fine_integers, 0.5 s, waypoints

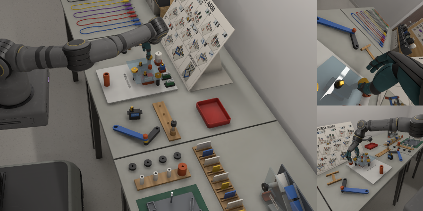R 565 180 77, 0 0 -100, -8 100 0, 38, tips 13 14 104, 17 65 106, 4 66 105. Camera 353 -1159 1134, 14 69 -71, 99 -16 4
56497,17950,7742,-1272,31351,-34,3833,1298,1444,10425,1744,6505,10576,366,6569,10495

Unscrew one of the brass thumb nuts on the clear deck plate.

56929,16863,8342,-1213,31394,-44,3936,1303,1329,10429,1740,6512,10573,370,6490,10512
